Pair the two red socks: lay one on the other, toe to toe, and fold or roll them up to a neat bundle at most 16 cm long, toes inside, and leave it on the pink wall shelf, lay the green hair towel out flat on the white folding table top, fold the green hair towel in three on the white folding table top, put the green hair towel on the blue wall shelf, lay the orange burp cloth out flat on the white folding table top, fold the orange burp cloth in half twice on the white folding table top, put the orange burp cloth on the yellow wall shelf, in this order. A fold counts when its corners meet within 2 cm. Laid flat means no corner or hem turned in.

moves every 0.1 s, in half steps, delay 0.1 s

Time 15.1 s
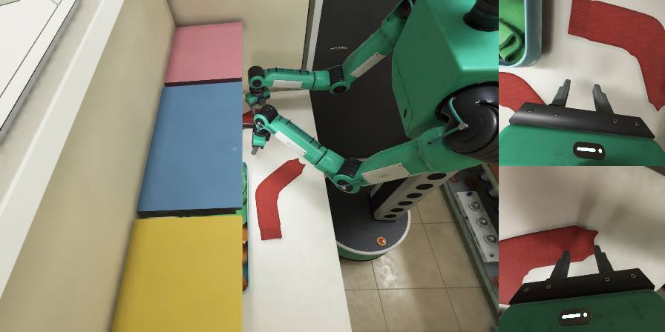C560 R492753474500600500587500549047e584713480 L484743413472596501504500600045e575712358

R494508499 L441508509
R500500498500502500503 L443508500
L444510496500500502500
L445512494
R502498500500500500495 L447516491
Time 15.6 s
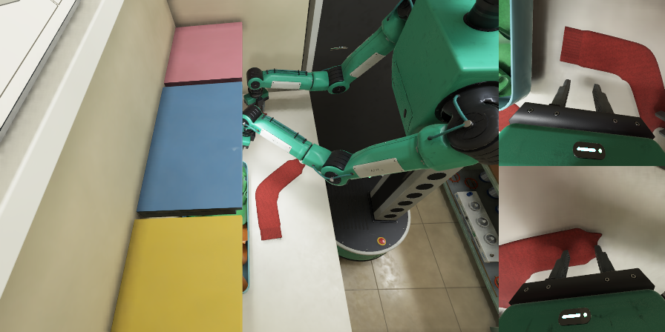C560 R491755474500600499588500547050e583713479 L469745415470595501504500600045e563704362

L449518491
L450520489
L452522488
L451522484
L455520481
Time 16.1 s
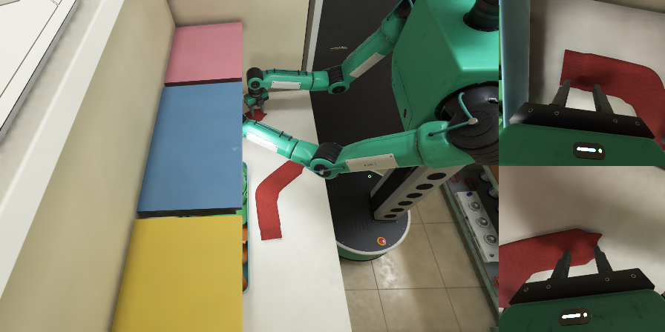C560 R491755474500600499588500547045e583713479 L455751412470595501504500600045e553694364

L472512484
hold
hold
hold
hold
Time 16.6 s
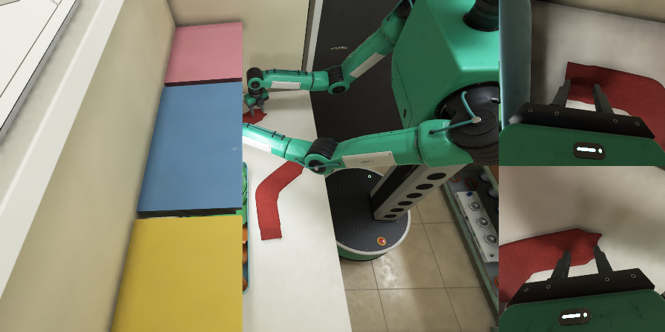C560 R491755474500600499588500547045e583713479 L450754410469595501504500600045e548689365

hold
R499498496 L503496497
L505494495
hold
hold
hold
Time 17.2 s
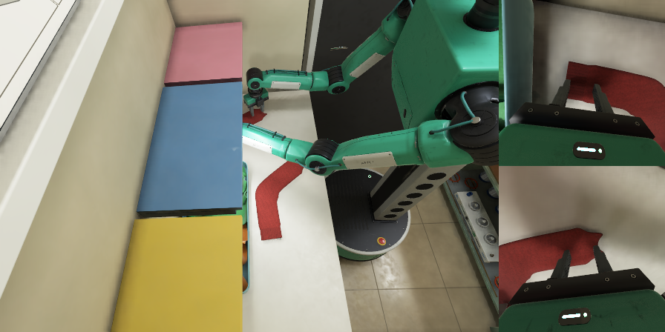C560 R491755474500600499588500547045e583713479 L450754410469595501504500600045e548689365

R502504498 L498504500
R502510498 L496510501
R502512498 L496512499
R502508498 L500512498
R502506498 L502508498
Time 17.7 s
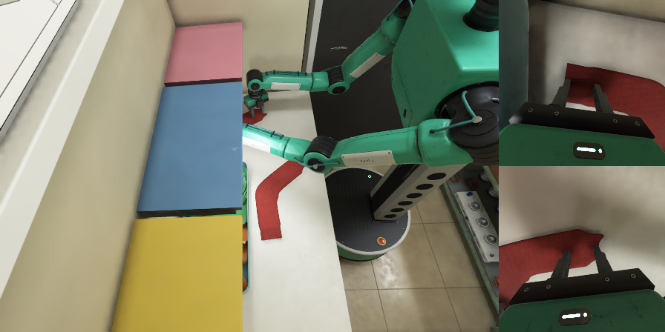C560 R491757474500600499588500547045e583713479 L449756410469595501503500600045e547687366

R502506500 L502504500
R502504500 L503502497
R502502500 L503502497
L503500497
hold
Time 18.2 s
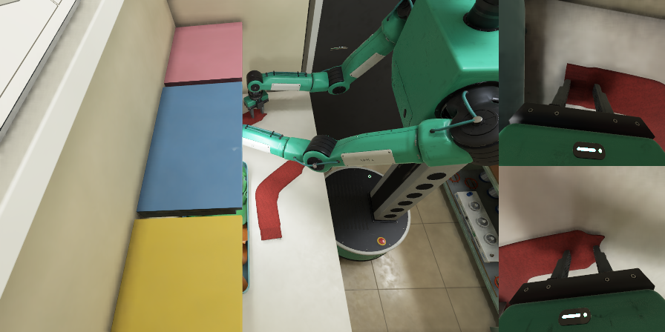C560 R491759474500600499588500547045e583713479 L449758410469595501504500600045e547686366

hold
R502502498 L504502499
R502506498 L504504499
hold
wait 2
R499504496502500500493 L502504502500500500493
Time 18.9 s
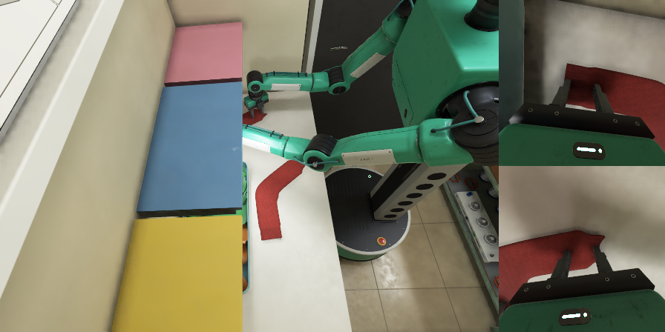C560 R491759474500600499588500547045e583713478 L449758410469595501504500600045e546686367

R495504495502500500490 L503502505500500500490
R492504493 L504502509
R492504493500500500494 L504502509500500498493
R494504493 L504502507
R494504493500500500495 L505502505502500500496
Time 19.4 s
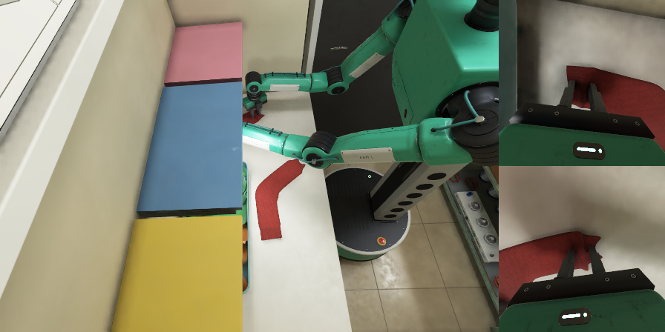C560 R489759473500600500588500547029e582713478 L449758412469595501504501600028e546684368

R494504493 L505502505
R497504495500500498495 L503502503500500500495
R497504495 L503502503
R497502497500500500495 L503502503500500500495
R497502497 L505502503
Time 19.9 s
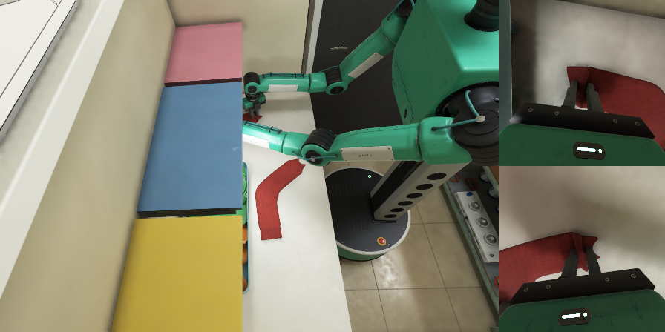C560 R487759472500600500588500547014e580712477 L449758414469595501504500600014e545682370

R499502496500500500496 L505502503500500500495
R499502496 L505502503
R500502498
hold
hold
R502502498500500500497 L505502497502500500497
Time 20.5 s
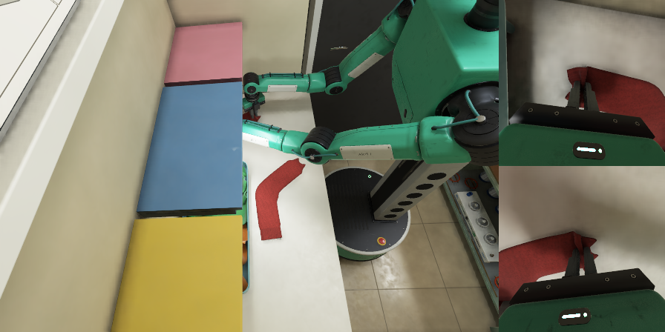C560 R486759472500600500588500547010e579711477 L449758415469595501504501600009e545681371

hold
R502502498500500500503 L503502497500500500504
hold
R502504500500500500495 L505502497500500500495
hold
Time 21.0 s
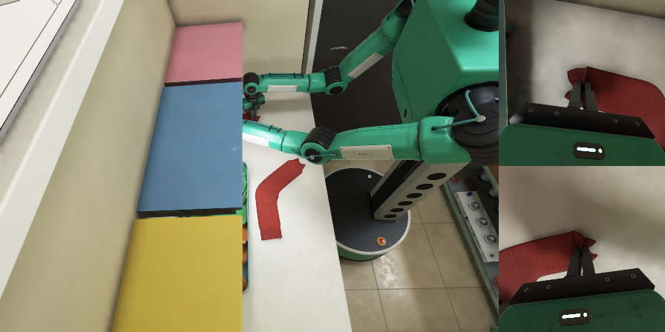C560 R486759472500600500588500547005e579711477 L449758415469595501504500600006e545681371

hold
L503502497
hold
hold
hold
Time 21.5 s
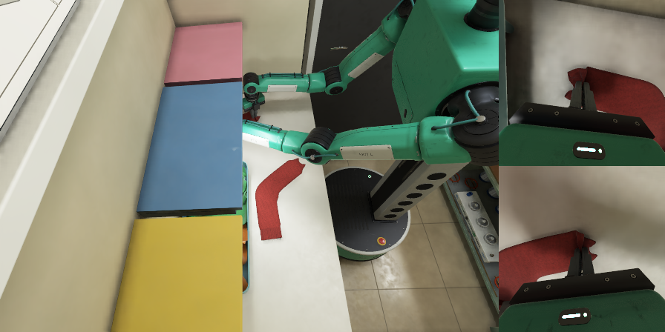C560 R486759472500600500588501547003e579711477 L449758415469595501504500600003e545682371

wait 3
R503492497 L507490496
R507482496 L510478498
R511474495 L514472497
R518472496 L520470498500498500500
R526474498 L532476497
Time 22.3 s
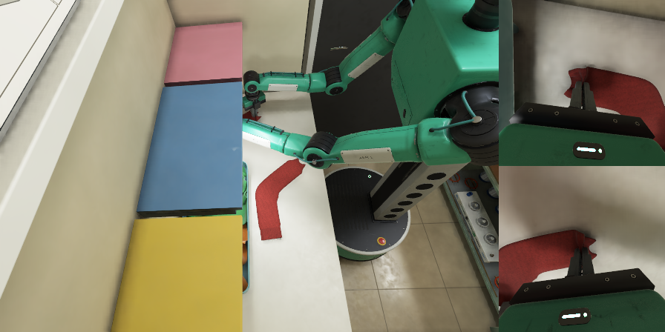C560 R488755471500600500588500547003e580712477 L450754415469595501504500600003e547686369

R537478500500498500500 L540478497500498500500
R552482503500496500500 L557480498500496500500e538546479
R562482503500496500500 L571482498
R570484503500496498500e551518519 L579484497500496500500
R572484502500496498500 L581484496500496500500
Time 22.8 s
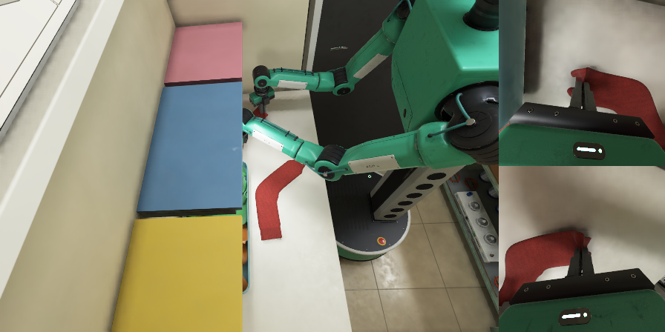C560 R499750472499600499587501549003e589716479 L464749416469595500501500600003e557698364

R568486503502496500500 L577484497500496500500
R562486501500496500500 L571486495500496498500
R554488494500496498500 L562488486500496498500
R549488483500496498500 L557490479500494500500
R544488470502494500500 L554490467500494500500
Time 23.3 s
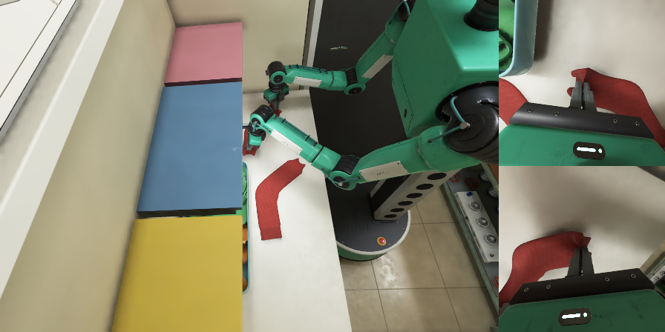C560 R515747472500600499585500552003e603720483 L482745414469595499498500600003e572710360

R542486460500494500500 L552490456
R534488451500494500500 L543492445500496500500
R523492446 L534494439500494500500
R511494438500496500500 L520494432500494498500
R503494430500494500500 L512496424500494498500e513512450
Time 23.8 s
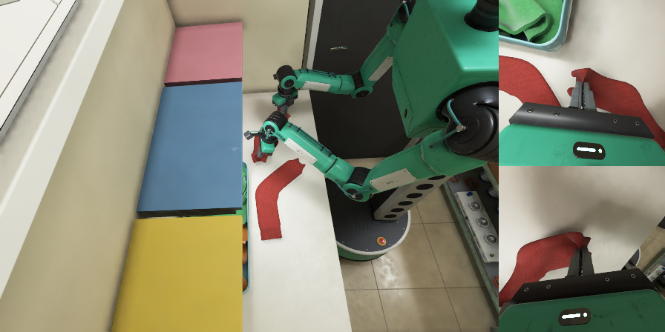C560 R524745461500600500583500556003e610722479 L493743402469595498493500600003e583717352

R498492418500494500500 L508496408500494500500
R496494407500494500500 L508496400500496500500
R496494400e475500452 L510496395500496500500
R494496401500494500500 L508496396500494500500
R496496409 L506498400498494500500
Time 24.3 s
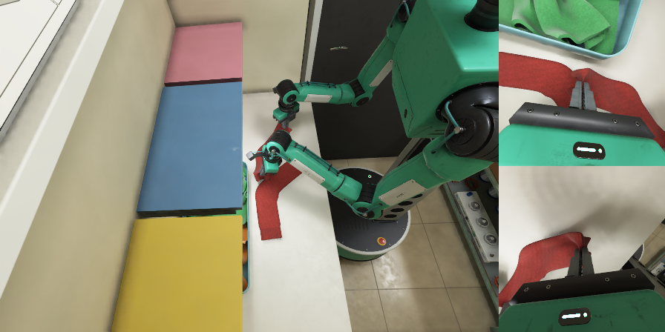C560 R523744439500600500580500559003e606723468 L495743377469595497489500599003e588720337

R497498415498494500500 L504498409498494500500
R499500422 L502498418
R500500428 L502498426
R501498432500500500500 L501498432
R502498434 L502498434
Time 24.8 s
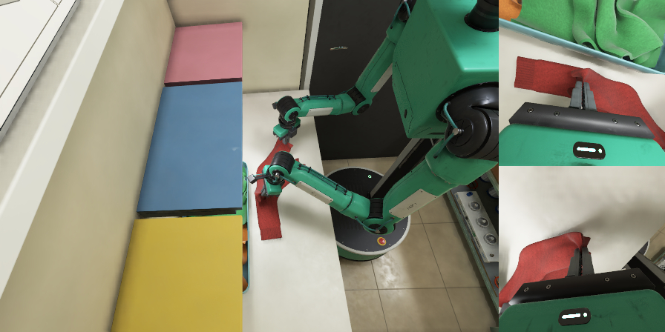C560 R522744418500600500578500562003e602722455 L496743355469595496486500599003e593721324

R500500436 L500498436
R501502440 L501500438
R501500442e485492471 L501500442
R500500445e478490484 L502502446
R501500449e473490498 L499502451
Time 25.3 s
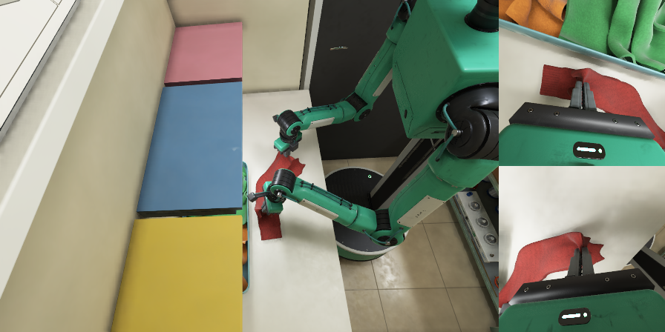C560 R523744401500600500579500562003e599720445 L496743339469595496486500599003e596720314

R503502456e474492504 L499502457
R503502475 L500500473
hold
hold
hold
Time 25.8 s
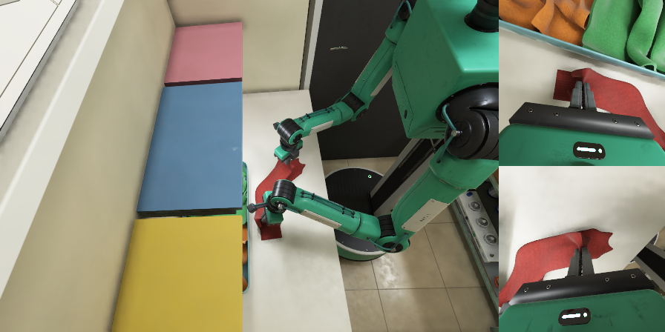C560 R522745394500600500579500562003e595719445 L496744331469595496486500599003e598719309

hold
hold
R503498503 L501498506
R503498505
hold
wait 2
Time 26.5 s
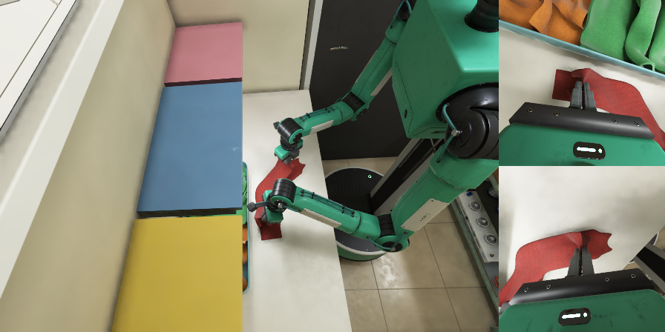C560 R523745394500600500579500562003e595719445 L496743332469595496486500599003e598719309

hold
L502498502
R504504501 L506504501
R512518499 L512516497
R518528498 L515526495
R518530498 L515530495
R516528498 L516530497
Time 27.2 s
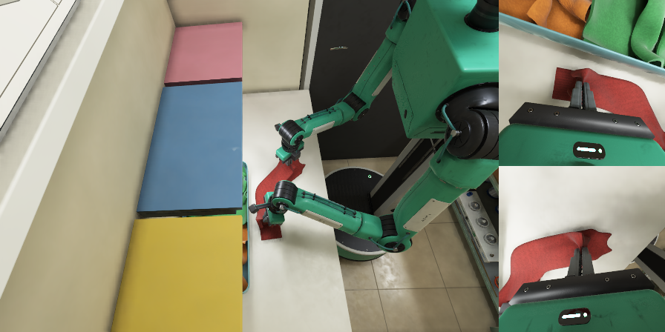C560 R524748394500600500579500562003e597720445 L497747331469595496486500599003e600720309

R514530497 L514528497
R512528497 L512526497
R510526498 L508526498
R508522500 L506522499
R504518501 L504516501
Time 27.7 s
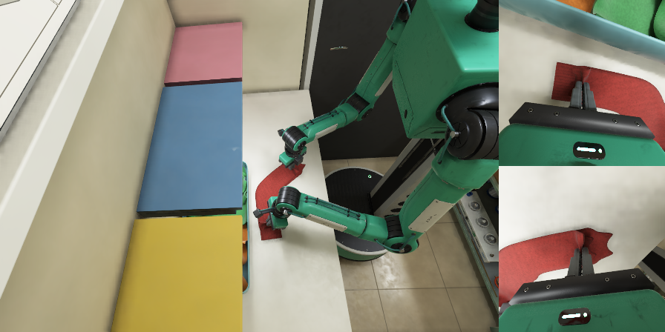C560 R527756393500600500579500562003e601721446 L500755330470595496486500599003e605721308

R502512502 L504512501
Re493498506 L502506502
hold
hold
hold
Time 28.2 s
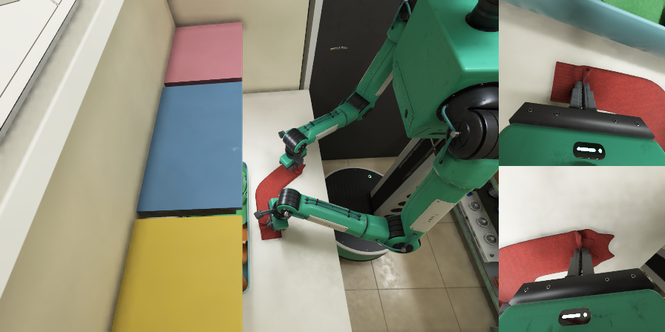C560 R528758393500600500579500562003e601721447 L500757330469595496486500599003e606721309

R505502505500500500514 L503502495500500500515
R510502508500500500512 L502502489500500500512
R512502510 L503502487
R512502510500500500506 L504500489500500498508
R513502511 L506500489
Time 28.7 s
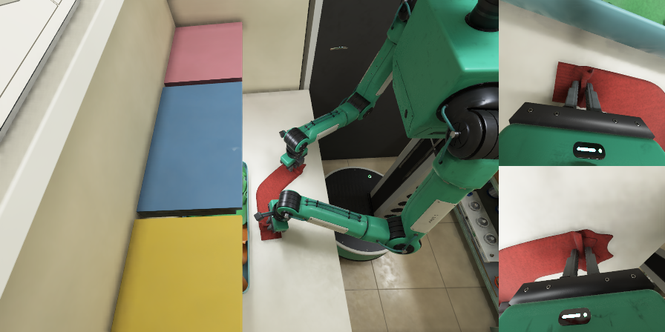C560 R529758393500600500579500562015e603721448 L500757328469595496486500599015e606720308

R510502510500500500508 L504500489500500500508
R510502508 L504500489
R508502508500500500508 L502500491500500500508
R508502507 L503500493
R505502505500500500508 L501500496500500500507
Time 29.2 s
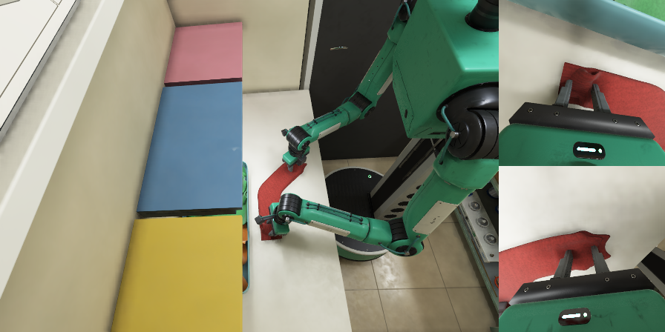C560 R531758395500600500579501562038e605722449 L501758326469595496487500599039e607720306

R505502505
L502500500
L502500500
hold
R503496503 L502494500
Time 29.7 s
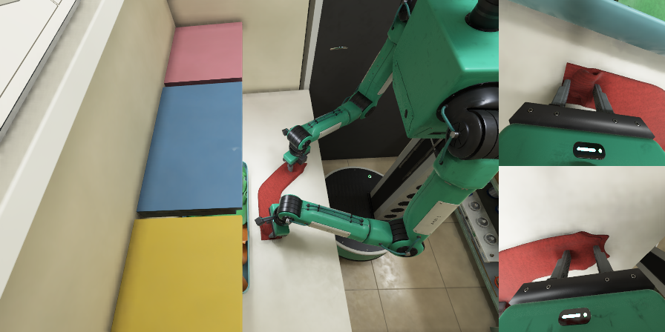C560 R531758396499600499579501562046e605722450 L501758325469595496487499599046e607720305

R503490503 L502488502
R503478503 L500478502
R502470502 L500470502
R502478502 L500476500
hold
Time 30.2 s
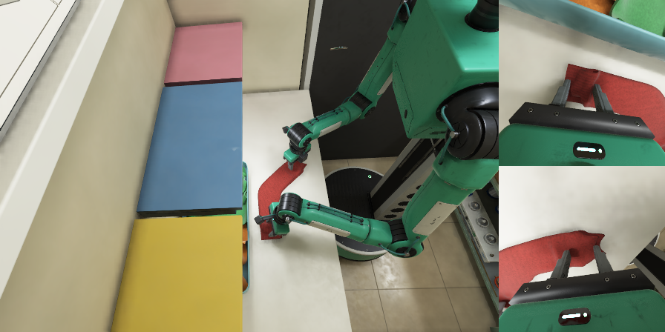C560 R532754396500600500579501562046e605722449 L501753325469595496487500599046e606720305

L502496502
hold
R500496502500500500504 L503498503500500498500
R501484506500498500500 L505496513499502488500
R501470512500496500500 L509494521501504477500
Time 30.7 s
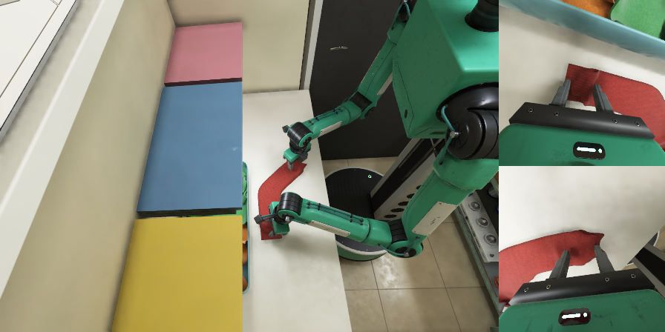C560 R532753396500600500579500562050e605722449 L501753325471596496487500599046e606720305

R500464518500496500500 L508494525502506473500
R500466520500496500500 L509494521504506470500
R501472522500494500500 L507496515504506470500
R501476524500494500504 L506498509502506473500
R502482528500490500500 L503508505500504484500
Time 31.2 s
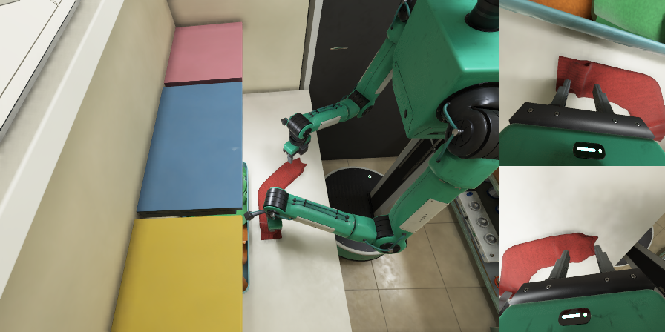C560 R531745401500600500576500565053e603722451 L503752330495600500492500600046e595718308

R503488532500486500500 L503518503
R502490536500484500500 L504526501
R503490540500486500500 L502526502500500500500
R502490547500484500500e490498545 L502516502
R503492551500484500500e486496558 L500504502500500500505
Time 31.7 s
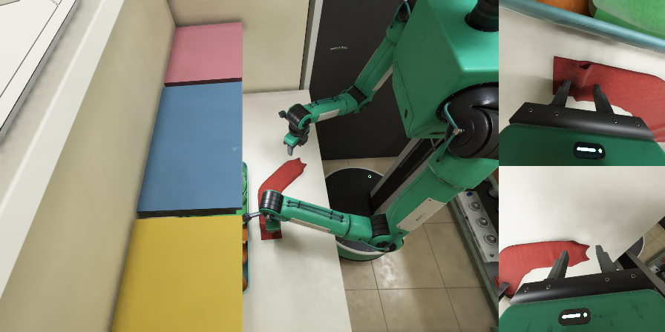C560 R531742409500600500567501574054e602722458 L503758330500600500493500600046e592718309

R504492554500484500500 L502498500
R506492556500484500505e495494559 L502498500500500500505
R505492560500484498500 L503498495
R504494565500484500500 L501498494500500500505
R505494569500484500500 L501500494
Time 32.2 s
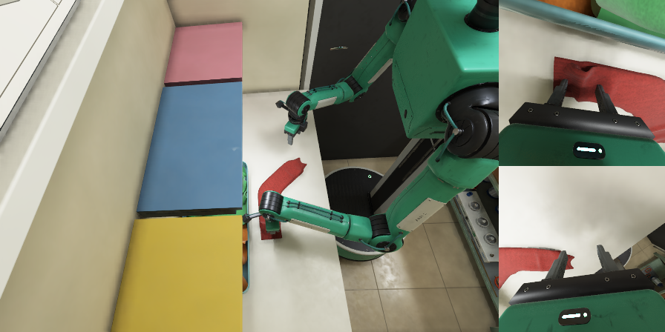C560 R532741424500600500555500583059e601721474 L503758330501600500493500600060e592718309

R506494574500484500500 L503500493500500502505
R507494578500484500500e508482574 L504498491
R508496580500484500500e501468598 L503498493500500500504
R506496583500484500500e495454616 L501500496
R505498587500484500504e495442624 L502500498
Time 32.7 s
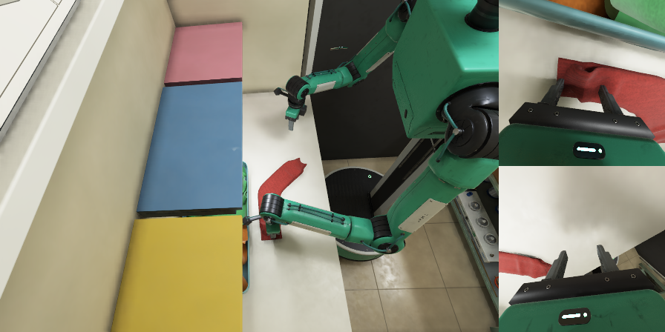C560 R533740443500600500543501590059e604717493 L503758328500600501493500600069e593718308

R506498593500484500500e499430625
R502498502500500500497 L502498502
R502500500
hold
hold
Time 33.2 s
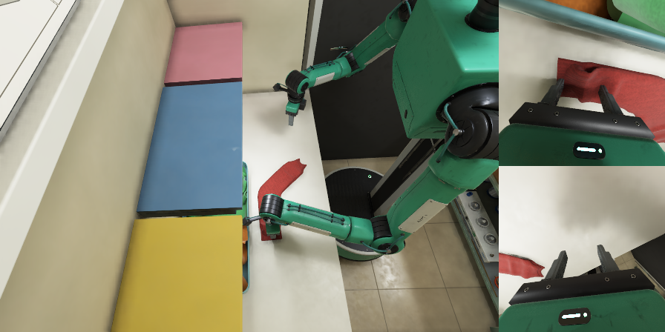C560 R533739448500600499539501592060e603712504 L503758327500600501493499600069e593718307

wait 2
Re506510482
Re517524457
Re523532439
R502498498e524532433
Re518524445
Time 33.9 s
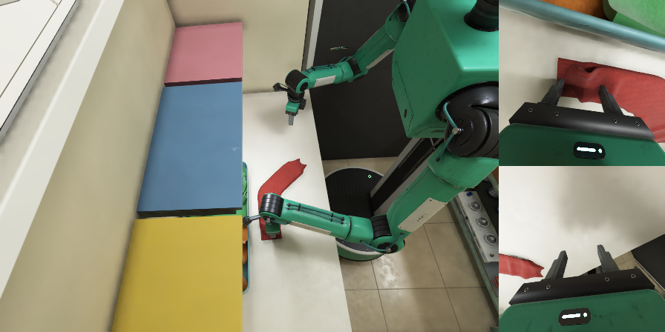C560 R533739449500600498539502592060e606716497 L503758328500600500493500600069e593718308

hold
hold
hold
R502496502 L502496500
R502488500e499490496 L502486500e498488500
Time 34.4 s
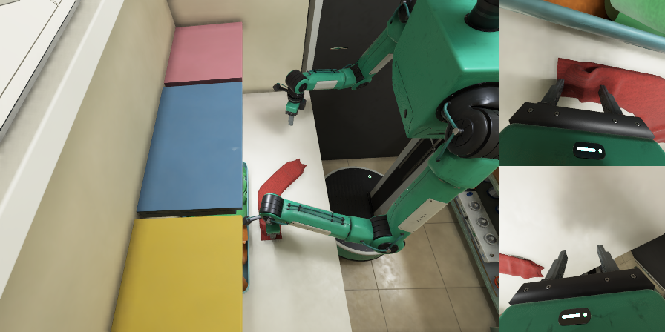C560 R533739448500600498539502592060e609719490 L503758328500600500493500600069e593718308

R502472500e499474496 L502472500e498472500
R502458500e498460498 L500458500e496458501
R502446502e496456499 L502446500e496454501
R502444502e494454499 L502442502e496454501
R502450500e496456499 L502450502e496454501
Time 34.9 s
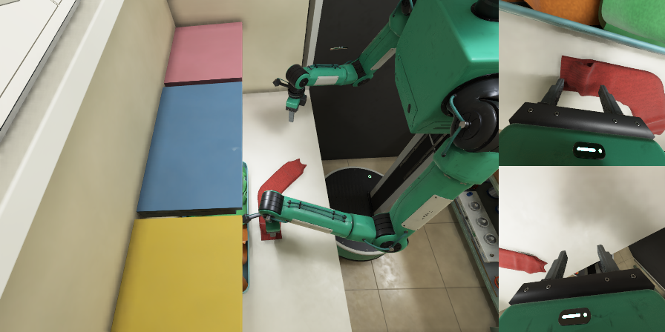C560 R533731448500600499539501592060e609712489 L503750327500600500493500600069e593711307

R502454500e498456498 L500454500e496456501
R502456500e498456498 L500454500e496456501
R500456502e498456500 L502454500e496456501
R502456502e498456500 L502456502e498456500
R502456502e498456500 L502456502e498456500
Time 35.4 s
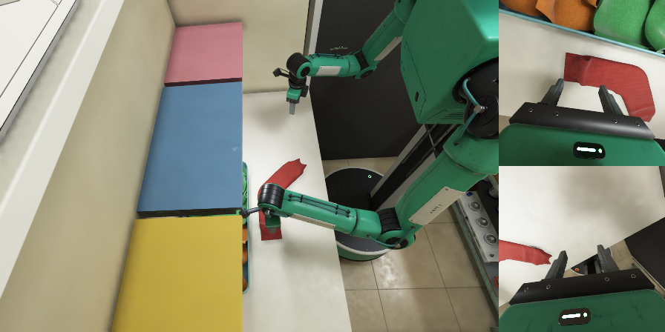C560 R533719448500600499539501592060e609701489 L503738327500600500493500600069e592699307

R502464500e500456500 L502462502e498456502
R502478500e502464500 L502476500e500466502
hold
hold
hold
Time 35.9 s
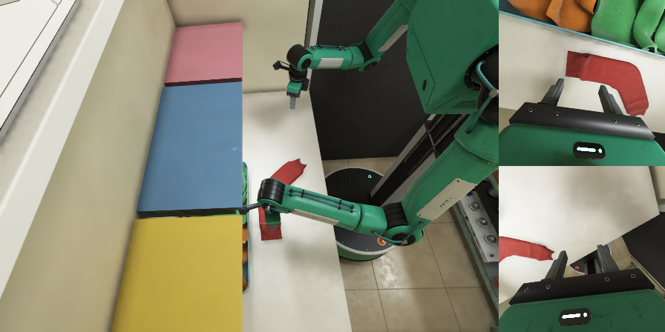C560 R533712448500600499539501592060e609692489 L503730328500600500493500600069e593690307

hold
hold
L526502541499492504503
L545506582498486509494
L556510602496482511500
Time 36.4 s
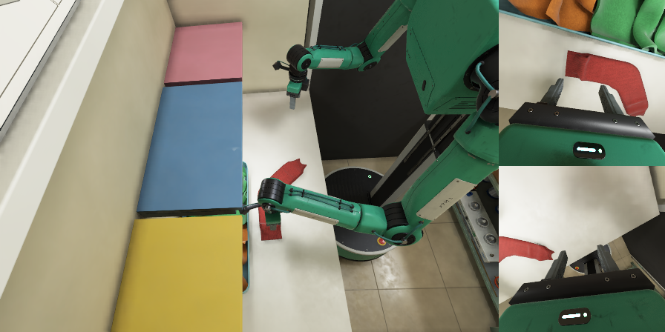C560 R533712448500600499539501592060e609692490 L504731330499600500491500600072e594691309

L551510599494480511496
L548514594496480509500
R500498500 L544514588496482509497
L543516583496482511500
L543516581496482511497
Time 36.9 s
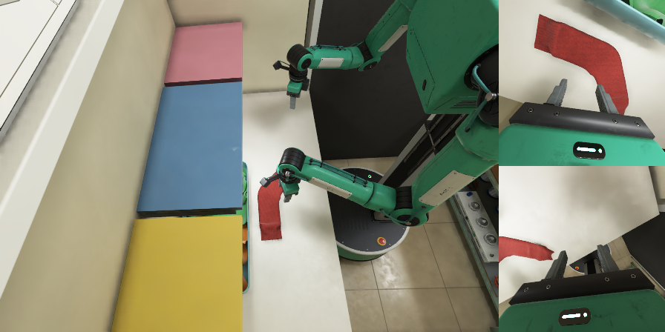C560 R533712448500600499539501592060e609692490 L517734355491599495474502597057e607697324

L542516577496482511500
L538516571496482511497
L533518564496482511500
L531518559496482509497
L528518553496482509500
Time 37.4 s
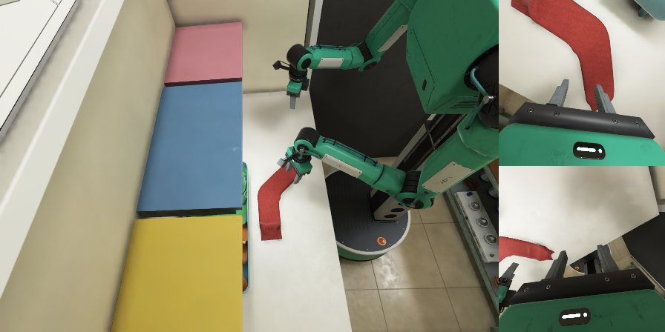C560 R533712448500600499539501592060e609692489 L526739375482598489458502591051e617698338

L525518550496482511497
L525518546496482511500
L524520542498482511497
L518520533496480511500
L515522529496482509500e508496525
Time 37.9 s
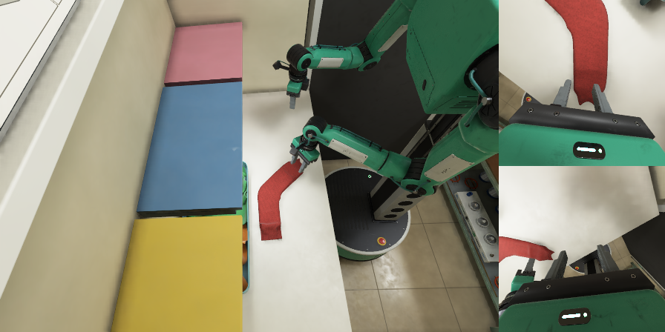C560 R533712448500600499539501592060e609692489 L532744388476595482444501583042e624697348

L512524526495486507500
L509526523497490507500
L511528520497492507500e490500502
L510530518497494505503e479502490
L507528511495494505500
